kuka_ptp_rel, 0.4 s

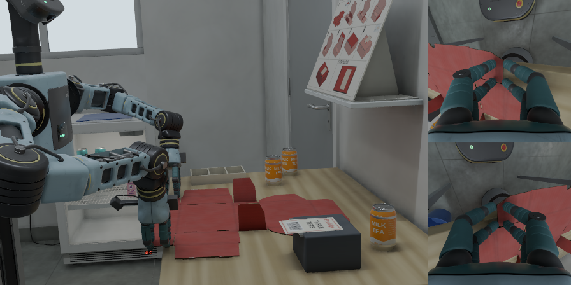R joints 44 72 -64 132 79 -67 -32, 344 -164 16, 2 37 -93, 5 93 37, 9, tips 18 -13 131, 19 13 131, -19 13 131, -19 -9 129. L joints 66 76 -84 126 -89 63 132, 361 200 18, -2 -38 -93, 5 92 -38, 10, tips 19 13 131, 19 -13 131, -19 -13 131, -19 12 131. Torso joints 656. Base. Camera 429 -1242 433, 5 98 -18, 100 -6 -5

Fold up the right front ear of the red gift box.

R: PTP_REL {A1 0.40, A2 -2.04, A3 -0.27, A4 -0.27, A5 -1.07, A6 -0.94, A7 1.61}
R: GRIP(9.4)
R: SET_ring({ring_x 0.0, ring_y -0.9, ring_z 0.2})
L: PTP_REL {A1 3.03, A2 -1.81, A3 -3.25, A4 -0.02, A5 -0.55, A6 -0.62, A7 2.07}
L: GRIP(9.8)
